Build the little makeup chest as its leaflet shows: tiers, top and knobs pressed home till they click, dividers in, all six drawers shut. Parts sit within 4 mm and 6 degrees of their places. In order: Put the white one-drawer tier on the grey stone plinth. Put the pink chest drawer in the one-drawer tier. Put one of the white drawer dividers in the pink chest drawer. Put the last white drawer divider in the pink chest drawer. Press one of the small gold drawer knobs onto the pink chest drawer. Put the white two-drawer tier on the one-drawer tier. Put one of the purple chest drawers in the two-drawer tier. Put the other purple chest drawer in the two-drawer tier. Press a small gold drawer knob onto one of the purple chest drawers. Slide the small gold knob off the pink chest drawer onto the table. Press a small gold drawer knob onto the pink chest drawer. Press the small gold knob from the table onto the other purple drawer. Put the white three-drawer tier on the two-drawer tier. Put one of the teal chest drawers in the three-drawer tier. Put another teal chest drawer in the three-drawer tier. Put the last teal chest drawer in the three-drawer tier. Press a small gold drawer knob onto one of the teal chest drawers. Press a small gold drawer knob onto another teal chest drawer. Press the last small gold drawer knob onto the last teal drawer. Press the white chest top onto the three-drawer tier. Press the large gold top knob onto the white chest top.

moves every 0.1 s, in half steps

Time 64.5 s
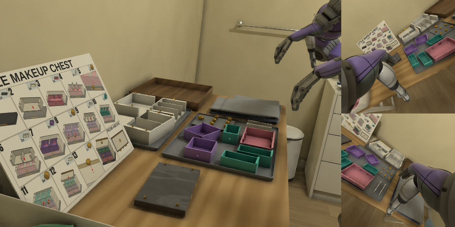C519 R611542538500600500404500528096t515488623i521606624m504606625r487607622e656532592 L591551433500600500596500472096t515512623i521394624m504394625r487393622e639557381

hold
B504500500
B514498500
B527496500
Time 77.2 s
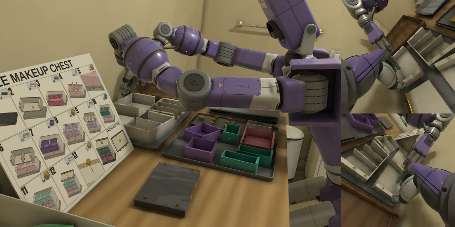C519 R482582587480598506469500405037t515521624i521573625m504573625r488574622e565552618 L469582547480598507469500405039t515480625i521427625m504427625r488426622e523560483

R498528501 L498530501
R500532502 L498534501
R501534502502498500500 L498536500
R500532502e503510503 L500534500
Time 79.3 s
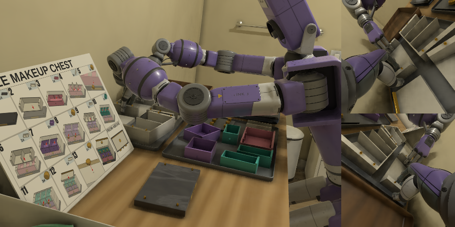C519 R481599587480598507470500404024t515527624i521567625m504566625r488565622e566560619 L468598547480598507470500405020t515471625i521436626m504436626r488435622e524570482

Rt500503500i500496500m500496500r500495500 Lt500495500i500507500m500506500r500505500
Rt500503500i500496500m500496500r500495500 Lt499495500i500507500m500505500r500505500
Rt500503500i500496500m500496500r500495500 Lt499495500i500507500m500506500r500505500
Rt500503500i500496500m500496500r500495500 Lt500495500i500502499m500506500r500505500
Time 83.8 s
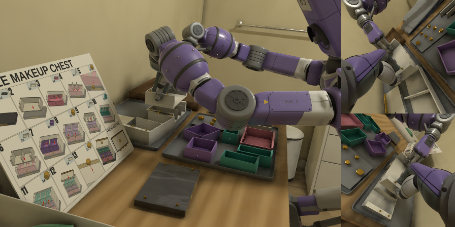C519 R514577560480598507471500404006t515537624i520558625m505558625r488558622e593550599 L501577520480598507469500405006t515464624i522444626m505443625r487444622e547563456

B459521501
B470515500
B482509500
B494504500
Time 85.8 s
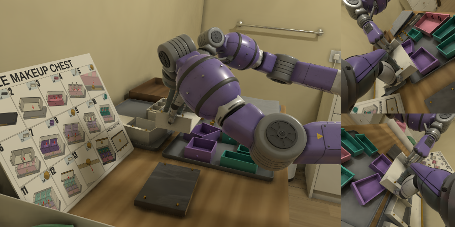C519 R522578508480598507471500404006t515537624i520558625m505558625r488558622e604550547 L509577468480598507469500405006t515464624i522444626m505443625r487444622e558563404

B489540500
B489539500
B489539500
B489538500
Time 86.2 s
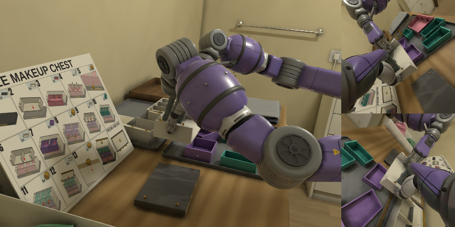C519 R522578491480598507471500404006t515537624i520558625m505558625r488558622e604550529 L509577451480598507469500405006t515464624i522444626m505443625r487444622e558563387

B489537499
B490535499
Lr502511495 B491533500
B491531500
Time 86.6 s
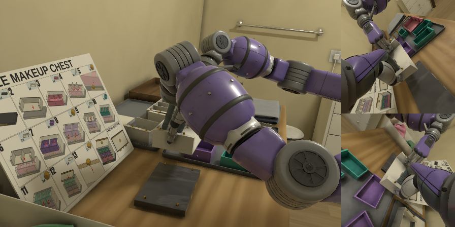C519 R522578475480598507471500404006t515537624i520558625m505558625r488558622e604550513 L509577435480598507469500405006t515464624i522444626m505443625r487444622e558563371

B492528500
B493525500
B494522500
B495519500
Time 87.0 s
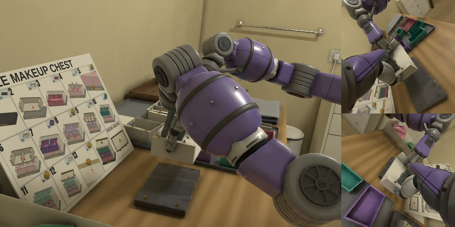C519 R522578464480598507471500404006t515537624i520558625m505558625r488558622e604550502 L509577424480598507469500405006t515464624i522444626m505443625r487444622e557563359

B495516500
B496513500
B497509500
B499505500
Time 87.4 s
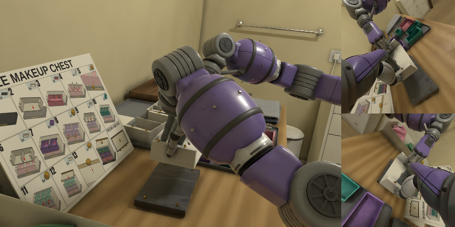C519 R522578459480598507471500404006t515537624i520558625m505558625r488558622e604550496 L509577419480598507469500405006t515464624i522444626m505443625r487444622e557563353

hold
hold
hold
hold
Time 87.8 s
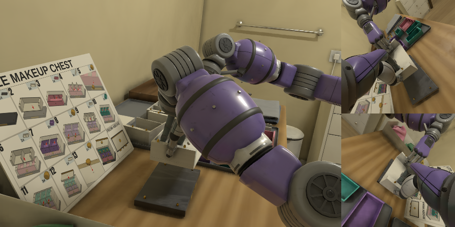C519 R522578459480598507471500404006t515537624i520558625m505558625r488558622e604550496 L509577419480598507469500405006t515464624i522444626m505443625r487444622e557563353

R496504493500498500500 L497504493
R491510486 L493508484500498500500
R487516476500498500500 L491514475500496500500
R484518472500496500500 L490516471500494500500
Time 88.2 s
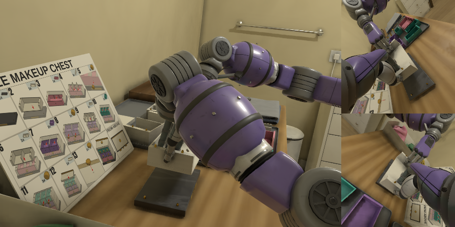C519 R520580456480598506473500404006t515537624i520558625m505558625r488558622e602551493 L507580416480598506470500405006t515464624i522444626m505443625r487444622e557564351

R482518471500496500500 L488518471500494500500
R482518471500496502500 L486518470500494500500
R485518476500496502500 L489518475
R490518483 L494518480500496502500
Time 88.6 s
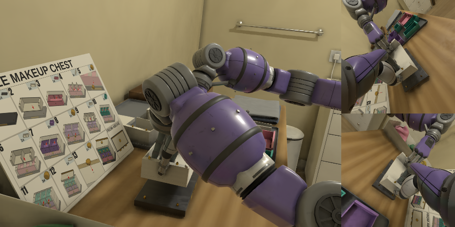C519 R516584450479598505476500403006t515537624i520558625m505558625r488558622e598553488 L505584410480598506473500404006t515464624i522444626m505443625r487444622e558566347

R494518488 L496518489500496502500
R496518493500500500500 L497518493
R497518497 L499518496
R499518498 L499518498
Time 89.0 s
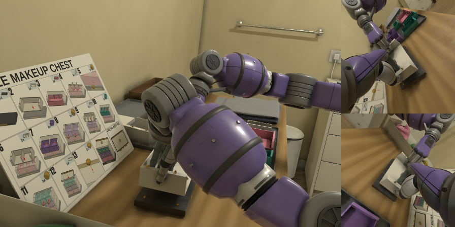C519 R515588449479598505477500403006t515537624i520558625m505558625r488558622e597555487 L504588408479598505474500403006t515464624i522444626m505443625r487444622e559569345

R500518498 L499518498
R499518498 L500520498
R499516498500502500500 L500516498
R500510498 L500510498
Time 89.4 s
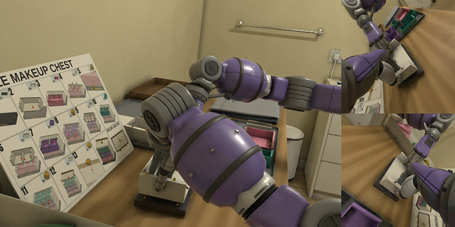C519 R515592448479598505476500403006t515537624i520558625m505558625r488558622e597557487 L504592408479598505474500403006t515465624i522444626m505444625r487444622e559571344

hold
R500502500
hold
hold
R500500500 L500502500t504462480m500508496r502511494
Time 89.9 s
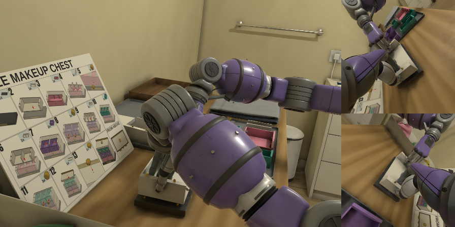C519 R515593448479598505476500403006t515537624i520558625m505558625r488558622e597558487 L504592408479598505474500403006t515465624i522444626m505444625r487444622e559572344

R502504500 L500504500
R502508500 L500506500
R502508500 L500506502r501510495
R500506500 L500506502
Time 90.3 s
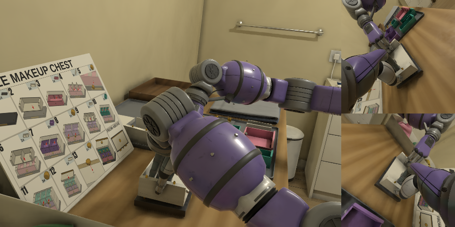C519 R515594448479598505476500403006t515537624i520558625m505558625r488558622e598559487 L504593408480598505474500403006t515465624i522444626m504444625r488444621e560572344

R500506500 L500506500
R500506500 L500506500500498500500
R500506500 L500506500
hold
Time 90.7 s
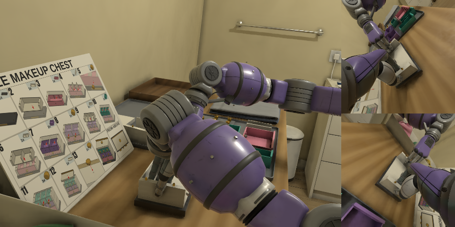C519 R515595448479598505476500403006t515537624i520557625m505558625r488558622e598559487 L504595408480598505475500403006t515465624i522444626m504444625r488444621e560573344

R500504500 L500504500
R500504500
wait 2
R500506500 L502506500
R500508500 L500508500
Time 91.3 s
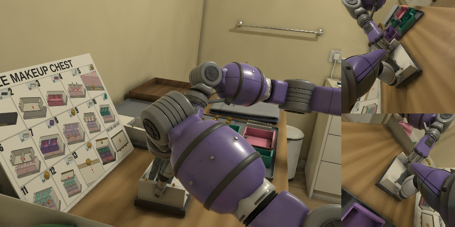C519 R515595448479598505476500403006t515537624i520557625m505558625r488558622e598559487 L504595408479598505475500403006t515465624i522444626m504444625r488444621e560573344

R500512500 L500510500
R498514501 L500512500
R500516500 L500514500
R500518500 L500516500
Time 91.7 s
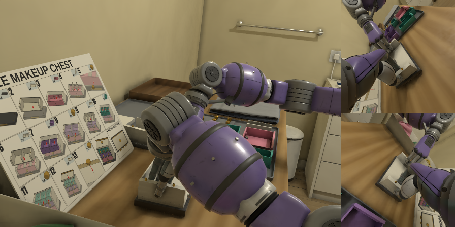C519 R515595448478598505476500403006t515537624i520557625m505558625r488558622e598560487 L504595408479598505475500403006t515465624i521444626m504444625r488444621e560574344

L500518500499500498500
Rt506536480i500478490m499488495r500495498
hold
Rm500489496
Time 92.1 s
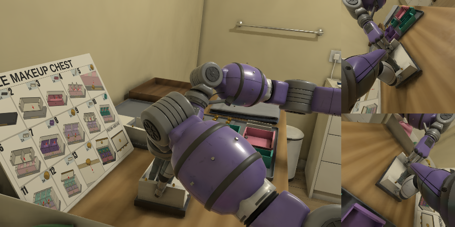C519 R515595448478598505476499403005t514537624i520557625m502557625r487558621e598560487 L504595408479598505474500403006t515465624i521444626m504444625r488444621e560573344

R498518501m501492497e500500500
R498520501 L500520500
R498524501 L500522500
R498526501 L500526500
R498528501m502488495r501495498 L500528500
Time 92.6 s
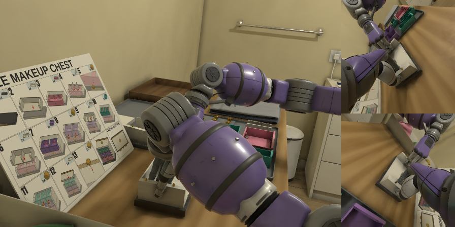C519 R515596448478597505476499403005t514537623i520557625m503557625r487558621e598559488 L504595408479598505475500403006t514465624i521445626m504444625r488444621e560574344

R498530501 Lt506461479m501510495r500504498
hold
hold
R498524501 L498524500
R498520501 L498518500
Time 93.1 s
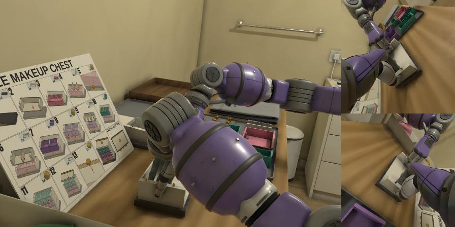C519 R515596448478597505476499403005t514536623i520557625m504557625r487557621e598559488 L504595408479598505475500403006t514465624i521445626m505444625r487444621e560574344

R498514501 L498514500
R498510501 L500508500
R500506502 L500504500
R500500502 L500500500
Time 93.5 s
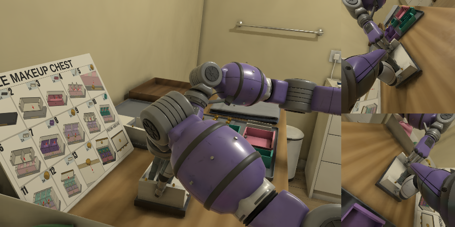C519 R515595448479598505476500403006t515536623i520557625m504557625r487558621e598559487 L504595408480598505475500403006t515465624i521444626m505444625r487444621e560573344

R500496502 L500496500
R500492500 L500492500
L500490498
hold
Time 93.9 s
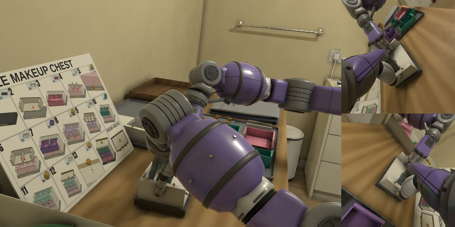C519 R515595448479598505476500403006t515536624i520557625m504557625r487558621e598559487 L504594408481598505474499403006t515465624i522444626m505444625r487443621e560573344

R500494500
hold
R500496502500500500500t503528488i500483493m501491496r501496499 L500498500t503470487i498519492m500508496r501503499
R501500502t501510497i500494498m500497499r500499500 L502500500t501489497i499507498m500503499r500501500
R502504500t500499500i499500500m500501500r500501500 L502502499t500501500i501500500m500499500r500499500
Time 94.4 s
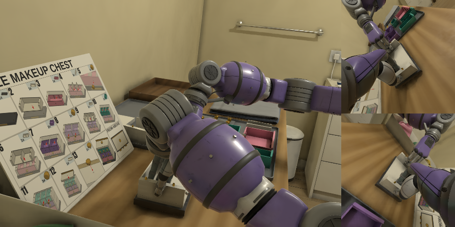C519 R515595448479598505477500403007t515536624i521557625m504558626r488558622e597559487 L504594408480598505474500403007t515465624i521443626m505443625r487443622e560573344

Rt500499500i499501500r500501500 L500502498t500501500i501499500
Rt500499500i500502500m500502500r500502499 Lt500502499i500499499m500499499r500498499
Rt500499500i500502500m500502500r500503500 Lt500502499i500499499m500498499r500498500
Rt500495499i500506499m500506499r500506500 Lt500505500i500494499m500495500r500494500
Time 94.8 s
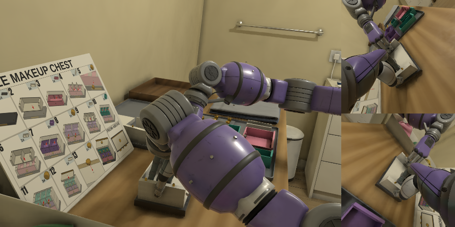C519 R515595448479598505476500403011t515533624i520560625m504560626r487560621e598559487 L504595408480598505475500403012t515467624i522441626m505441625r487441621e560573344

Rt500489500i500511500m500510500r500510500 Lt500509500i499488499m500489500r500489500
Rt500489500i501511500m500511500r500511500 Lt500511500i499486499m500488500r500489500
Lt500507500i499491500m499492500r500492500
Li500497500
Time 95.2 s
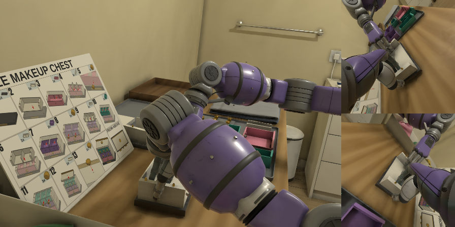C519 R515595448479598505476500403034t514523624i521571625m504571625r487572622e598559487 L504595408480598505475500403035t515478624i521427625m505429625r487429621e560573344

R500500500 L502498500
R502490500e499504494 L502490500e501492502
R502472500e499504485 L500474500e504480509
R500458500e499494477 L500458500e507470516
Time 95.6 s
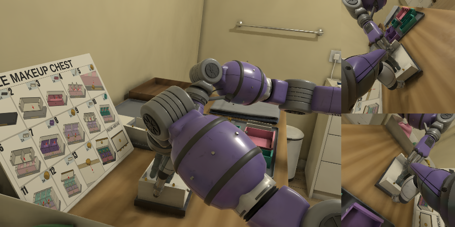C519 R515592448479598505476500403036t514521624i521572625m504572625r487573622e598559486 L504592408480598505475500403036t515479624i521427625m504428625r487428621e560571345

R500450500500500500500e498484475 L500450500500500502500e506462518
R500452500e500476475 L500452500e507460516
R500460500e501474480 L500460500e507460512
R498464500e500472482 L500464500e507460512
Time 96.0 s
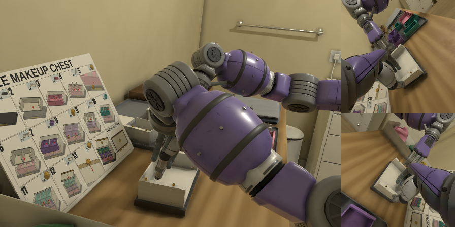C519 R515582448479598504476499403036t514521624i521572625m504572625r487573622e597555481 L504582408479598505475499403036t515479624i521427625m504428625r487428621e562563348

R500462500e500468482 L500462500e506458512
R500462498e500468482 L500462500e506458510
R500462500e500468482 L500460500e506458512
R498462500e499468479 L500464502e505460513
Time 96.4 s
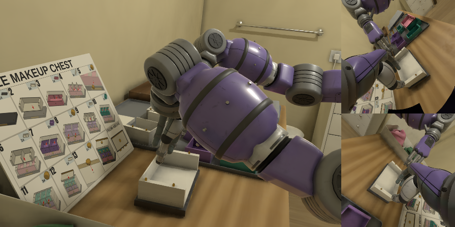C519 R515574448479598505476499403036t514521624i521572625m504572625r487573622e597548477 L504573408479598505475499403036t515479624i521427625m504428625r487428621e563554350

R500472500e499474479 L500474500e507466512
L500488500500500498500
R500500500 L500500500
hold
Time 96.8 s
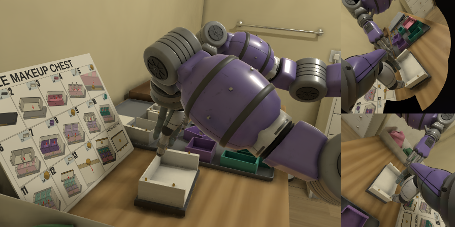C519 R515571448479598505476500403036t514521624i521572625m504572625r487573622e597544474 L504570408480598505475500403036t515479624i521427625m504428625r487428621e564549352

R498496500500500500500
R500498500
Rt501501501i500499500m500498500r500498500
R509500506499506498500t501502500m500499500r500497500 L499500498
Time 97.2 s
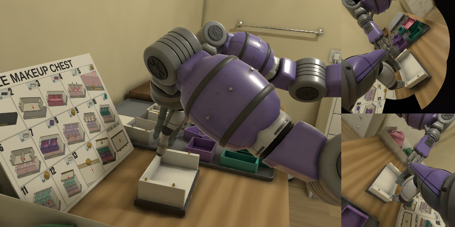C519 R515570448479598505476500403035t515522624i521572625m504572625r487573622e597544474 L504570408480598505475500403036t515479624i521427625m504428625r487428621e564549352

R521500515499514498500t501514498i500492499m500495499 L497500493500498502500
R533502524497522497500t500502500i500498500m500498500e529542533 L498502489499494504500
R543502528495528495500t501511498i500494499m500496499 L497502487501492506500
R547500529496530493500t500495501i500502500m500501500 L495504487501490504500
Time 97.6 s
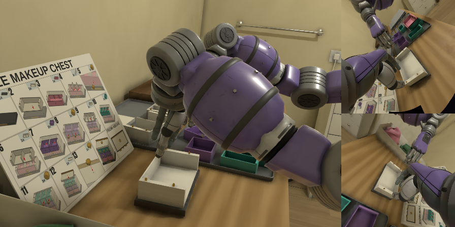C519 R522570452483598505462498407024t515529624i521567625m504568625r487570622e603552480 L504570406477597504478499402036t515479624i521427625m504428625r487428621e565551349

R551502530496530493500 L495506487501490504500
R548500532494530492500i500503501 L495504487501492504500
R548498534494532492500 L495504487501492506500
R545498535496532493500 L495504487499492506500
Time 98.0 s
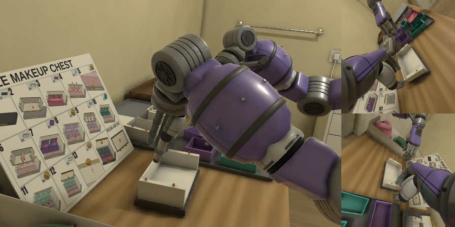C519 R533570459489599505441497419029t515525624i521569625m504570625r487570622e612559489 L502571403474596503485499401036t515479624i521427625m504428625r487428621e566554346

R544502533496530493500 L495504487499492504500
R546504533496530493500 L495504487501492504500
R546502533496530493500 L495504485501490504500
R546502533496530493500 L495504485501490506500
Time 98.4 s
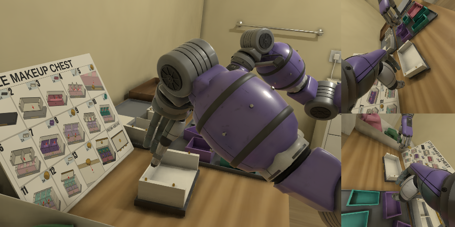C519 R543571466494600504424498434029t515525624i521569626m504570625r487570622e622563496 L501572400470595501491498400036t515479624i521427625m504428625r487428621e567556343

R546502533495530495500 L495504487501492506500
R546504531495532495500 L494506488501492504500
R548506532495532495500 L496506489499492504500
R550508534497532495500 L496504489499492504500
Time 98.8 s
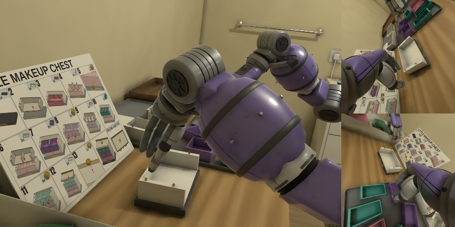C519 R553572473498600501411499454029t515525624i521569626m504570625r487570622e632566502 L500573397467594499498498400036t515479624i521427625m504428625r487428621e568559340

R550510532499530496500 L496504489501494504500
R550512532499532498500 L496504489501494504500
R550514534499532498500 L496504489499492504500
R550514534500530498500 L496502489499492504500
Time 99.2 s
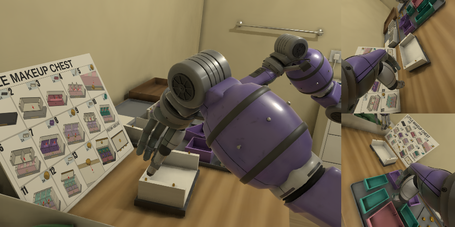C519 R564574480500600500403500476029t515525624i521569626m504570625r487570622e645568506 L499574394464593498503499400036t515479624i521427625m504428625r487428621e569561338

R552516534500532498500 L498504489501494504500
R550516534500532500500 L498504491501494504500
R550516534500530500500 L496504489499494504500
R550518534500530498500 L496504489499494504500
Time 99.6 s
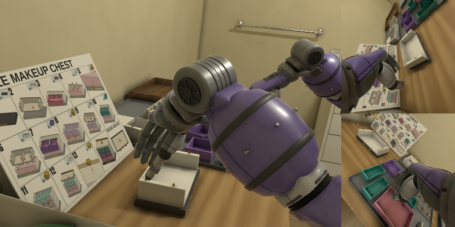C519 R575578487500600500400500500029t515525624i521569626m504570625r487570622e659568509 L498574392461592496508499400036t515479624i521427625m504428625r487428621e571562335

R550520532500532498500 L494504488501492504500
R550520534500532500500 L494502490501492504500
R550518534500532500500 L496502491499494504500
R541514528500526498500 L497504493500496502500
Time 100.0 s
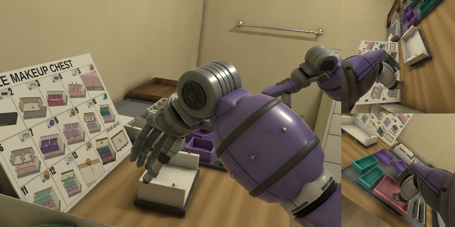C519 R586582494499600499403500524029t515525624i521569626m504570625r487570622e673568510 L497575390459591494513499401036t515479624i521427625m504428625r487428621e572564334

R529510517500518498500e531494501 L499504496501496502500
R516506510500510498500
R507502504
hold
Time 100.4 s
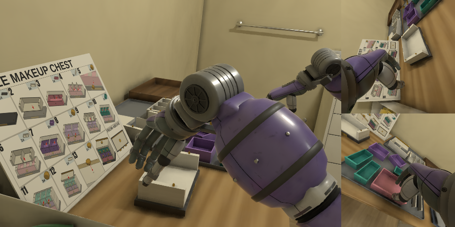C519 R590583497500600499405500532029t515525624i521569626m504570625r487570622e678567510 L497576389458590494515500401036t515479624i521427625m504428625r487428621e572565333

hold
hold
Rt500497501i500504501m500501501
Rt499487502i501515502m500509502r500490495
Rt500475501i502523501m501522502r501477481
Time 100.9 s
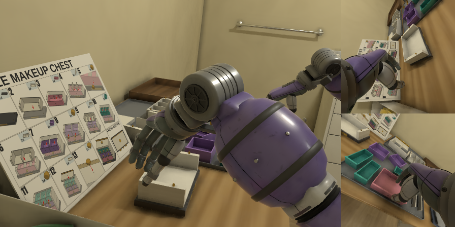C519 R590583497500600500405501532045t515517626i521579627m504575627r487564618e678567510 L497576389458590494515500401036t515479624i521427625m504428625r487428621e572565333

Rt500469498i502529498m502530500r502471461
Rt501475496m502527498r503481456
Rt500486497i501513497r501495470
Rr500501484
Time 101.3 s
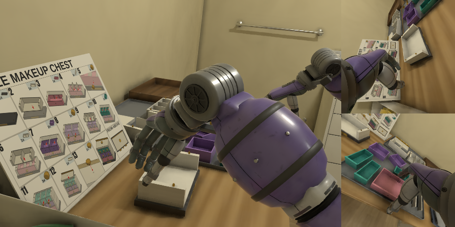C519 R590583497500600500405501532096t515488623i523605625m506605625r490540571e678567510 L497576389458590494515500401036t515479624i521427625m504428625r487428621e572565333

Rr500501493
hold
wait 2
Rt500503501i500498501m500499500
R500504500t500511501i500490501m500493500
